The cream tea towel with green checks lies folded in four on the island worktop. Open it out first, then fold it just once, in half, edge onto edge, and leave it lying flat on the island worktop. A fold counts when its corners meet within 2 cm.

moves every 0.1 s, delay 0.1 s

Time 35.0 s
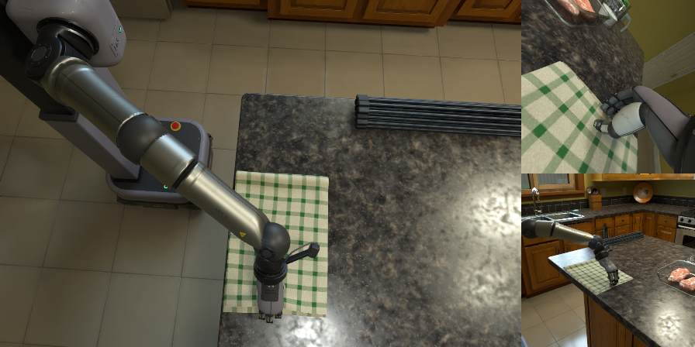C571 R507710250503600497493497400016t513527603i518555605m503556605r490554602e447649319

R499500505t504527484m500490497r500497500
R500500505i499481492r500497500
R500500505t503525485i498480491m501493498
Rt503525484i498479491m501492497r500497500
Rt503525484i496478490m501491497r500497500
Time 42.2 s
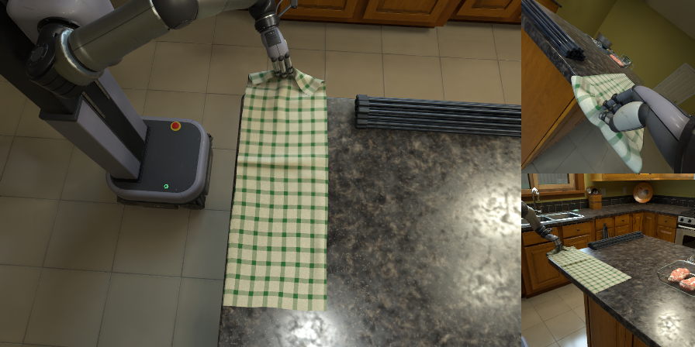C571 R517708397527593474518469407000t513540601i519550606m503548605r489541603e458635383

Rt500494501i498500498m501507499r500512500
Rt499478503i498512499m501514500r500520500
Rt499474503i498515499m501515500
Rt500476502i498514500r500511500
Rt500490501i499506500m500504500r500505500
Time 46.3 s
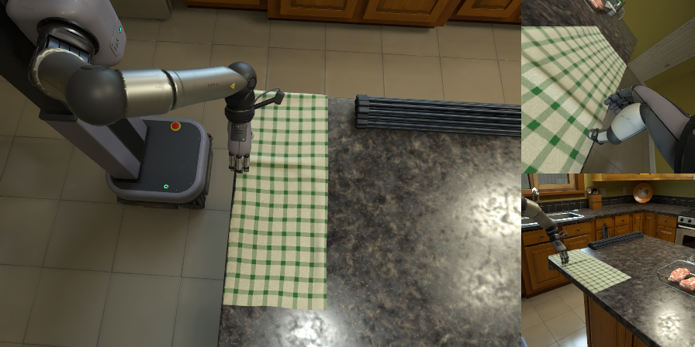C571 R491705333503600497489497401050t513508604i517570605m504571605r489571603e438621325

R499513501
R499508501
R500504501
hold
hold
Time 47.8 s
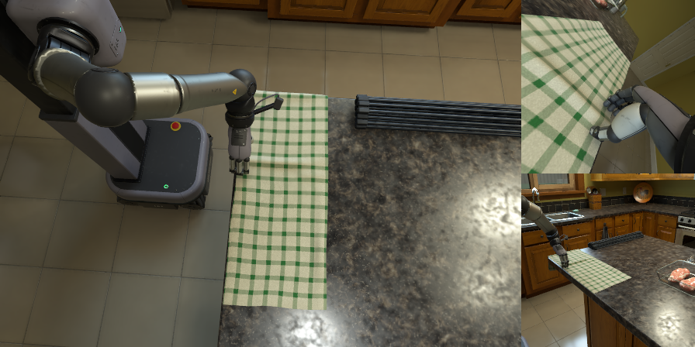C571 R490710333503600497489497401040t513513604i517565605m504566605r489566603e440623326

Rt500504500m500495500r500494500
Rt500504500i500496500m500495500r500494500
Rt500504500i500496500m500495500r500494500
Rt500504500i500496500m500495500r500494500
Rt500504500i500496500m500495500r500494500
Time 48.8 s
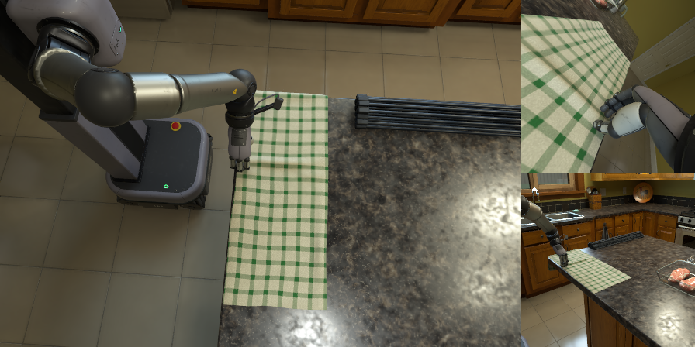C571 R490710333503600497489497401015t513524605i517553605m504551605r489548602e440623326

Rt500505500i500495500m500495500r500494500
Rt500505500i500495500m500495500r500495500
Rt499505500i500495500m500494500r500495500
Rt499506500i500495500m500494500r501496500
Rt500506500i500494500m500493499
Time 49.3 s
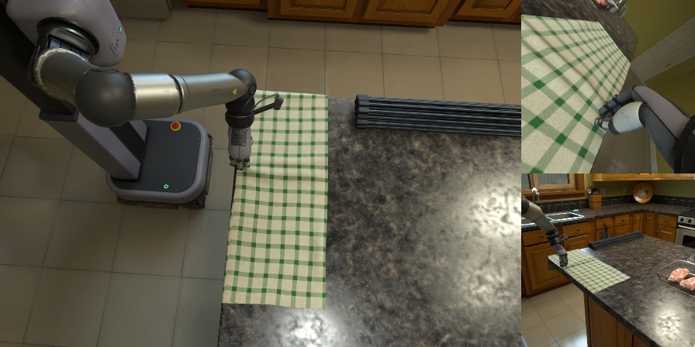C571 R490710333503600497489497401004t513529605i517547606m504545606r489541602e440623326

Rt500508499i500494499m500493498
Rt500504499i500493498m500496498
Rt501513496i500494498m500494497
Rt503528487i499487494m501490494
Rt506540476i498481489m502485491
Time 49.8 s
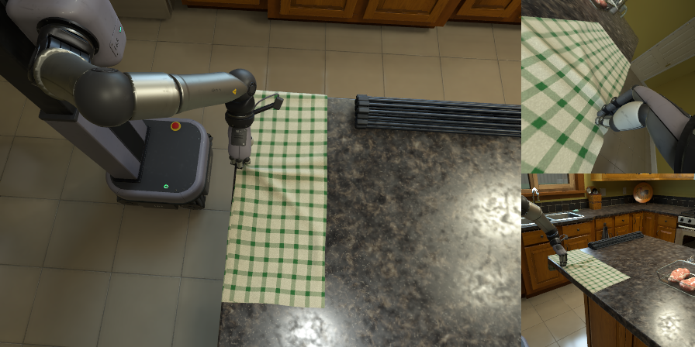C571 R490710333503600497489497401000t513532605i518540605m503543607r490538602e440623326

Rt506541472i498478487m502485491
Rt507539473
hold
R499500501t507537474
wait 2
R502494501
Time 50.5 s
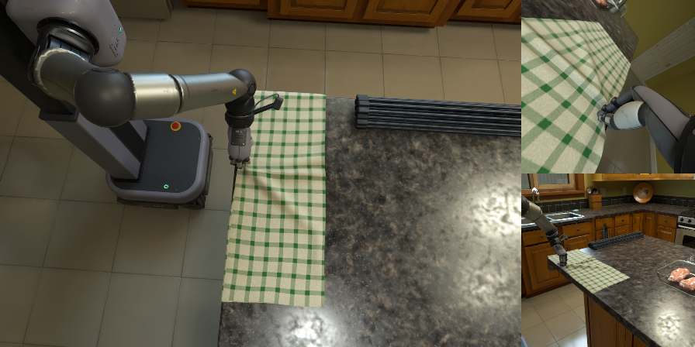C571 R490710333503600497489497401000t512537604i518540605m503542606r490538602e440623326

R504488501
R507479501
R509473501
R509473501e493493499
R507477501
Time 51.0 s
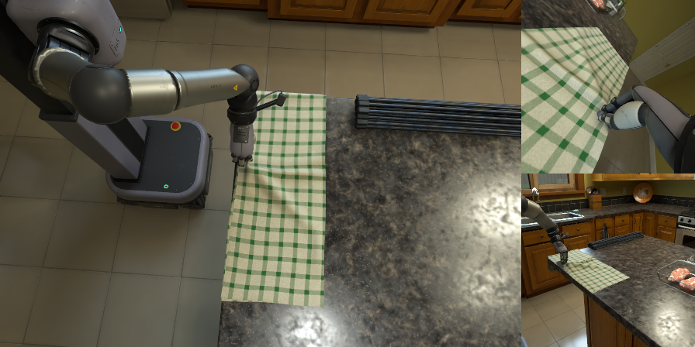C571 R492705333503600497489497401000t512538604i518540605m503542606r490538602e439621326

R504486500
hold
R500497501
hold
hold
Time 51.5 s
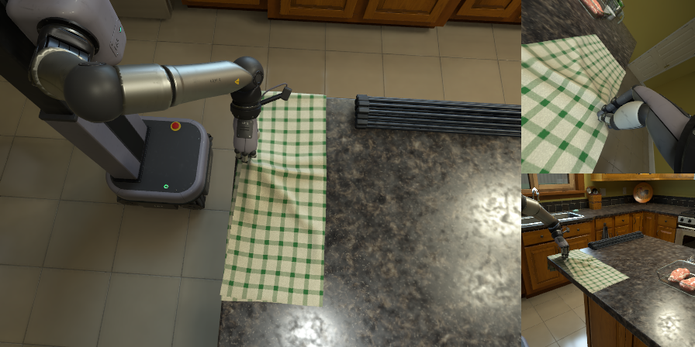C571 R494699332503600497489497401000t512538604i518540605m503542606r490538602e437620326

hold
hold
R500498501
hold
Re497504499
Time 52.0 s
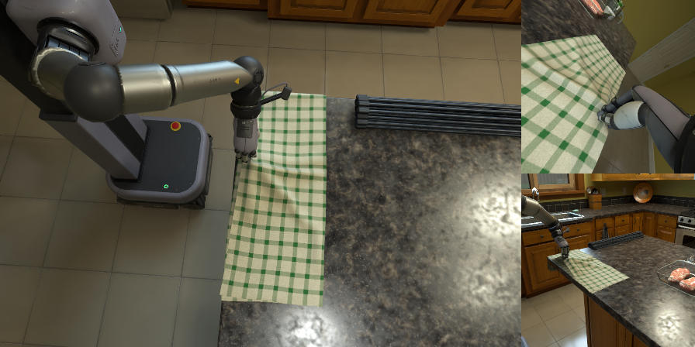C571 R494699333503600497489497401000t512538604i518540605m503542606r490538602e437620326

Re495507499
Re493510499
Re492512499
Re491514499
Re490516500
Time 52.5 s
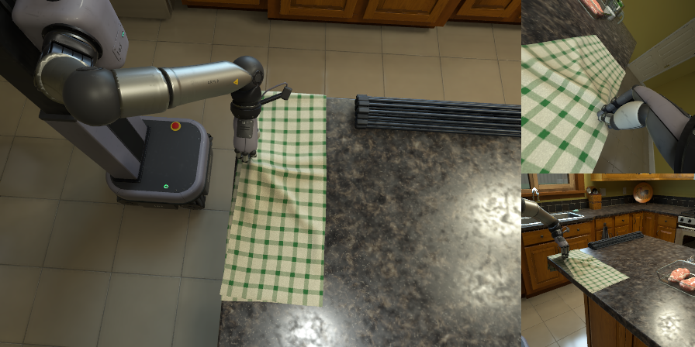C571 R494699333503600497489497401000t512538604i518540605m503542606r490538602e436622326

Re490517500
Re490518500
Re491518500
Re491518501
Re492517501
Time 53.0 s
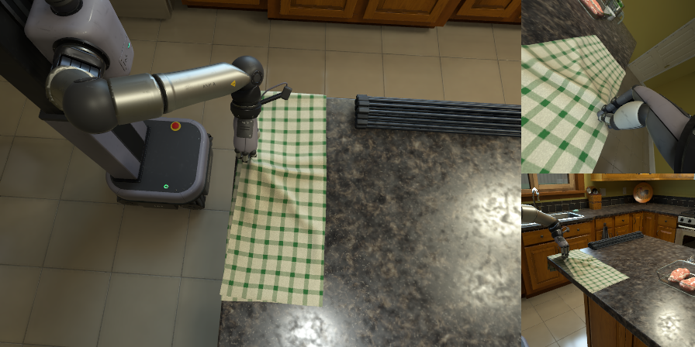C571 R494699333503600497489497401000t512538604i518540605m503542606r490538602e432630326

Re493516501
Re495513501
R499500501e496510501
Re497507501
hold
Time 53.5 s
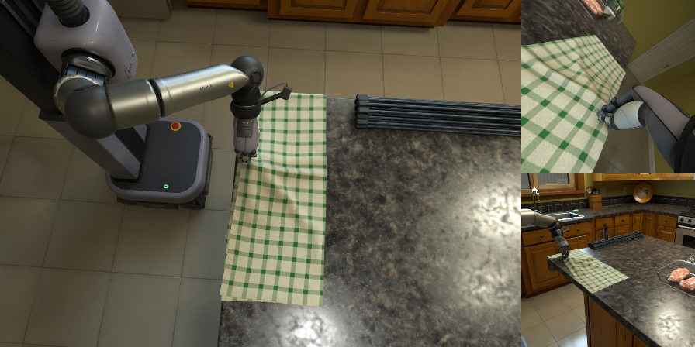C571 R494699333503600497489497401000t512538604i518540605m503542606r490538602e429636327

hold
hold
hold
R504497501499497499500
R508493500498495498500
R515487499496490496500
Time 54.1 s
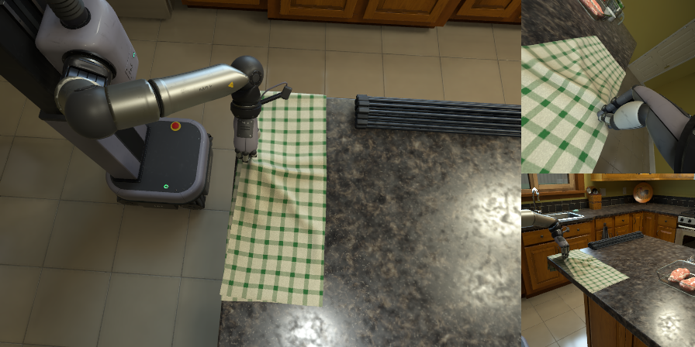C571 R495699332504600496490497401000t512538604i518540605m503542606r490538602e429637327

R522481498494486494500
R528476498492483492500
R532471497491482491500
R535467497491481491500e500497503
R538463497491480490500e500498503
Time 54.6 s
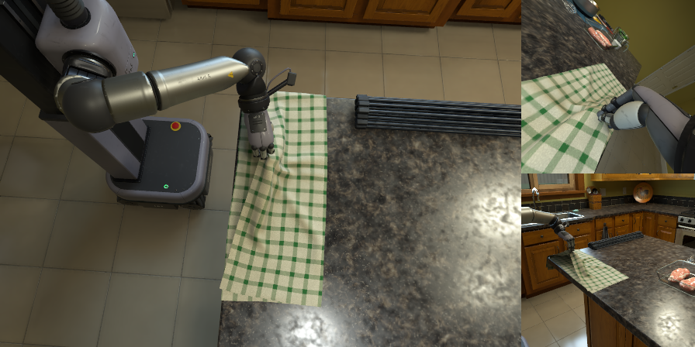C571 R506690331514598489510488401000t512538604i518540605m503542606r490538602e429635329

R540461496491480490500e502499503
R541459496490480490500e503500504
R542460496490480491500
R542463497490480491500
R542469496490480490500
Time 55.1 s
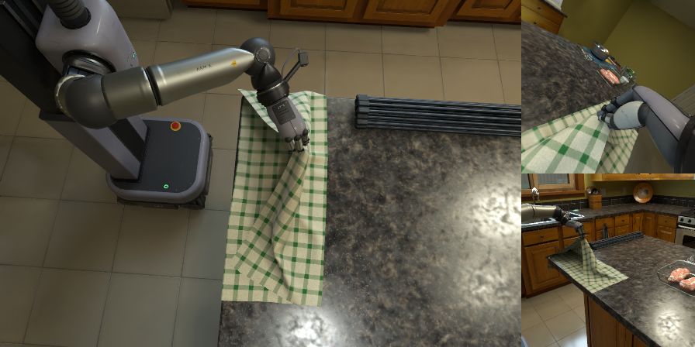C571 R523674329531594483535472410000t512538604i518540605m503542606r490538602e430634331

R542478496491480490500
R542492496491480490500
R542505496491480491500e514516493
R542519496491480490500
R542529495491480490500
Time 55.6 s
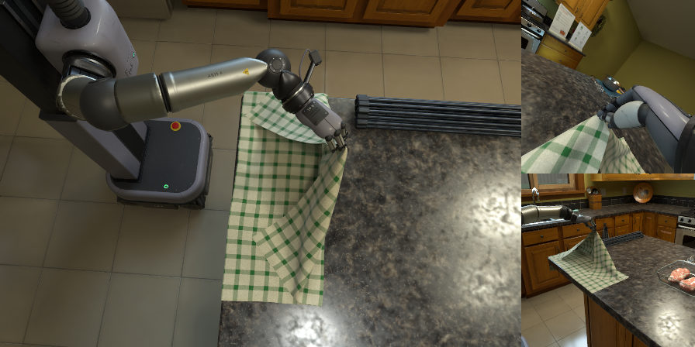C571 R542668327548586482553456428000t511541602i518540605m502543607r490538602e434637331

R543536495491479490500
R543540495491479490500t507533476
R542543495491479491500
R542546495491480491500
R542548496492483492500
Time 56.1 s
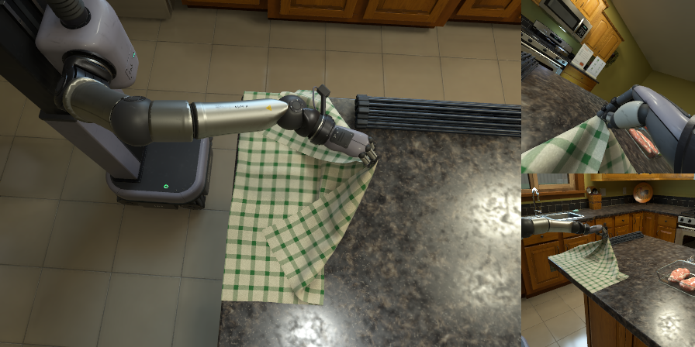C571 R560683324563576487564439453000t511542602i518540605m502543607r490538602e443649329

R541548496494486494500
R535543497496490495500
R529536497497492496500
R525530499498494497500e520555519
R520525498498496498500e518554522
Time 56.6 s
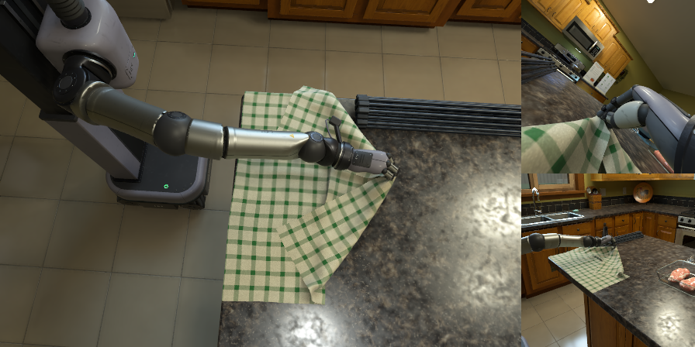C571 R576700323571571493566431469000t511542602i518540605m502543607r490538602e455670332

R515526494
R509518495499498499500e516544540
R505509499e511530533
R502499502500499498500
hold
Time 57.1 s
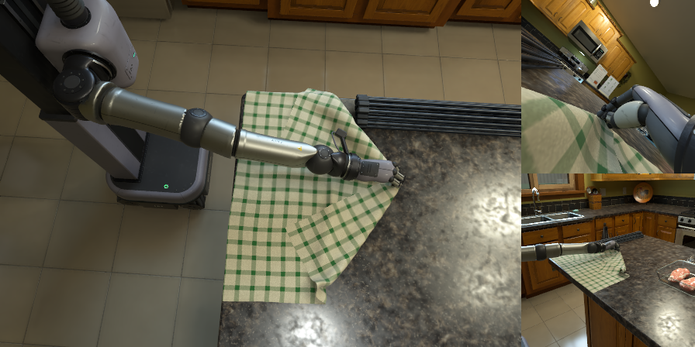C571 R582708321572570495566430473000t511542602i518540605m502543607r490538602e462688345

R499497501
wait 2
Rt507530479i498480488m502485491
Rt504516490i499492495m501495495r499507501
Rt502490501i500512501m501510498r499520502
Rt501476502i501519501m501517499r499519500
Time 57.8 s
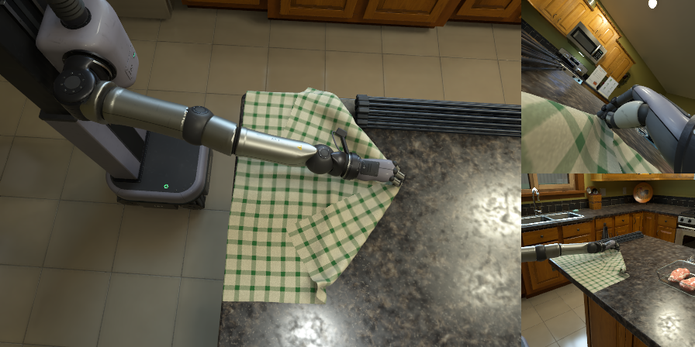C571 R582708322572569495565429473000t512542602i518540605m503543607r490539603e463690347

Rt502473502m501517499r500518500
Rt501480502i500513500r501509498
Rt500492501m500505500
Rt499496501
hold
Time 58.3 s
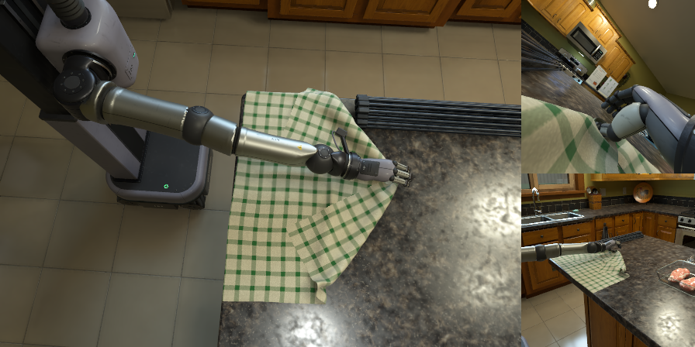C571 R582707322572569495565429473030t513519604i518560605m503562605r490562602e463690347

Rt499496500
hold
hold
Rt499496500
Rt499495500
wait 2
R499493501t499495501
R498485500t499493501i499502500m500502500r500502500
R494472497500501501500t499493501
R487462494500503502500t500499500
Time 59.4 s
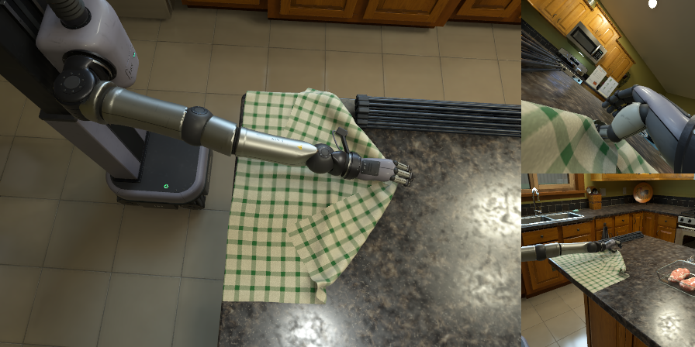C571 R582706321572569495566430473035t512514605i518562605m503562605r490562602e463688345

R477462488500507507500t500502500i500501500
R469468481501512511500t501503500e476444472
R462476474502515515500
R459480471503517517500t500502500
R457482471503517517500
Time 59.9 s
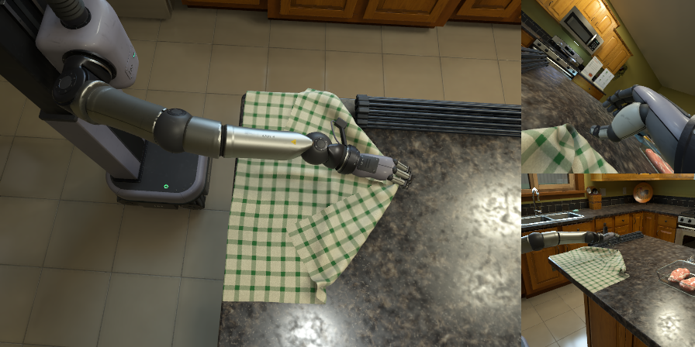C571 R574693315564576488568436465037t513514605i517563605m503564605r490564602e455667333

R457482472503517517500
R456484472504516517500
R455487472505516516500
R452493470507516515500
R449498469509517513500e474490479
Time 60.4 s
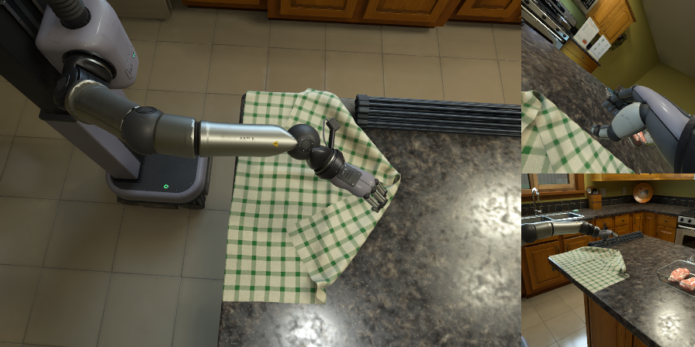C571 R555687302541589480570455445036t512515605i517564605m503564605r490564602e445654326

R446502468511517512500
R445505468512517511500
R445506468512517511500
R446507468511517511500
R447506468511516511500
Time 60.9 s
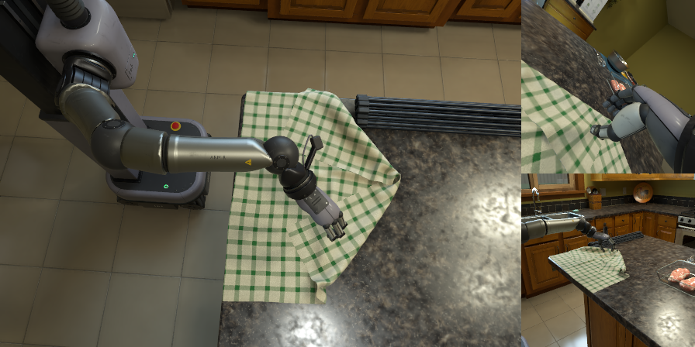C571 R533688289521597487560477424036t512515605i517564605m503564605r490564602e433651317

R451506470510515510500
R460505476509512509500e484505487
R471503483506509507500
R483501491504506504500
hold
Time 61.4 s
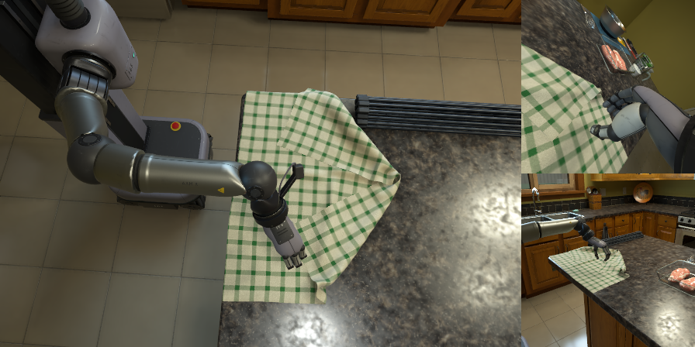C571 R514691277506600498546495411036t512515605i517564605m503564605r490564602e425651311

hold
hold
hold
R499502499499502500500t500496500i500504500m500504500r500504500
R498505496499504500500
R497510491500509500500
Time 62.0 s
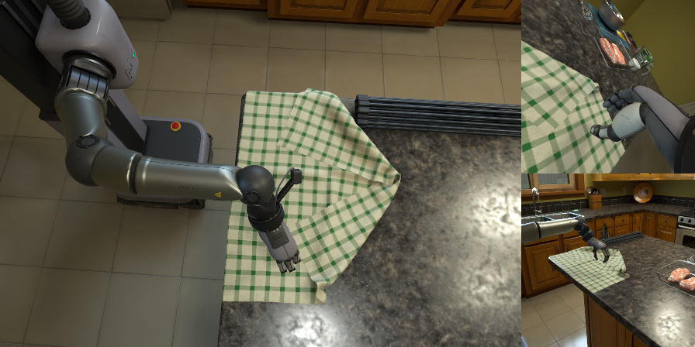C571 R512691276504600499543497410037t512515605i517564605m503564605r490564602e425652311

R497515487500513500500
R496519483500516500500
R496522481499517500500
R496523482499517499500
R497524486499514499500
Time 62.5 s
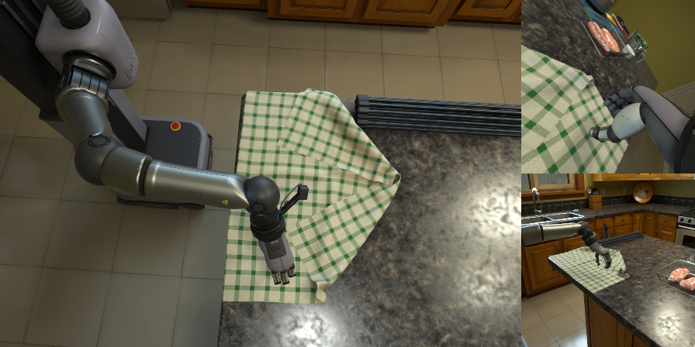C571 R511698270504600498527497404043t512511605i517567605m503568605r490568602e428654312

R498524491500509500500
R498522495
R499517498500502500500
R499512500
hold
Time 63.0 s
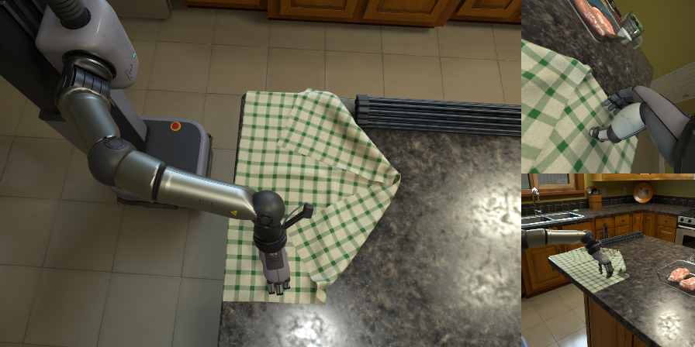C571 R510708266503600498514497401044t512511605i517567605m503568605r490568602e432657312

hold
hold
hold
hold
R499501501
R499502501
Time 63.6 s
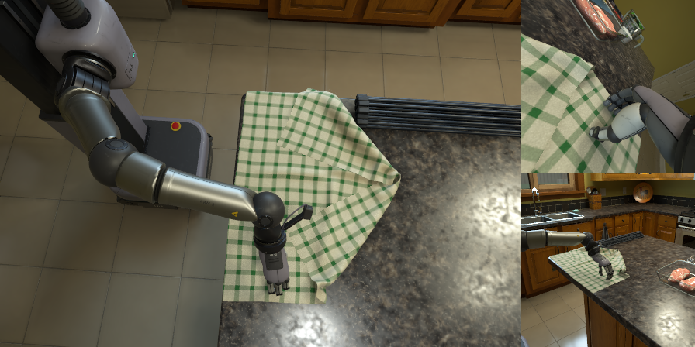C571 R510709266504600497513497401044t512511605i517567605m503568605r490568602e432658312

R499504501
R499504501
R499504501
R499504501e499505497
R500499501
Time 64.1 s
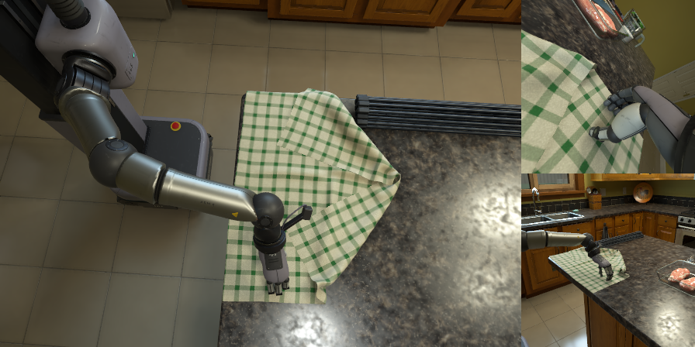C571 R510711266504600497514497401043t512512605i517567605m503568605r490568602e432658312

hold
R500499500
Rt501499499
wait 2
R498499501t500499500
R494499501500501500500
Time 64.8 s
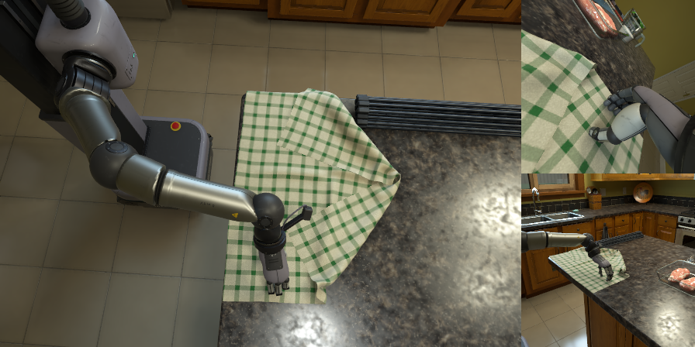C571 R510711266504600498513497401044t513511604i517567605m503568605r490568602e432659311

R488500501500502500500t500500501
R481500502500504500500
R476501502500504500500
R473502502500505500500
R472502502500505500500t499500500
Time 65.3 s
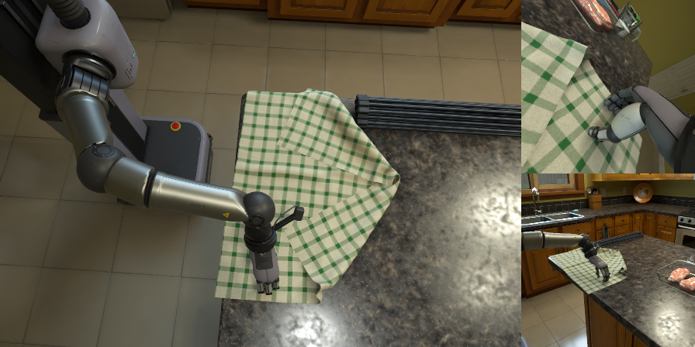C571 R504711266504600498509497400044t514511605i517567605m503568605r490568602e427657309

R471502502500506500500t498500500
R471502502500506500500
R471502502500506501500t497500500
R473502503500505501500
R477502502499504501500
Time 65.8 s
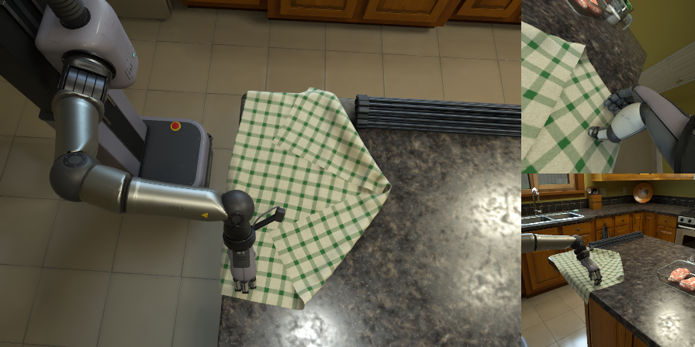C571 R492711267504600498501498400044t514511605i517567605m503568605r490568602e416656305

R483502502
R490502501499502501500
R495502501500501501500
R498502500t497500499
hold
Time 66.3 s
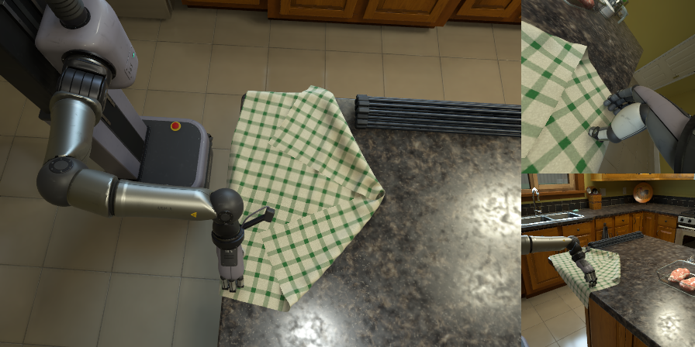C571 R487711267504600497498497400044t513511605i517567605m503568605r490568602e411657303

hold
Rt498500500
hold
hold
R500495501
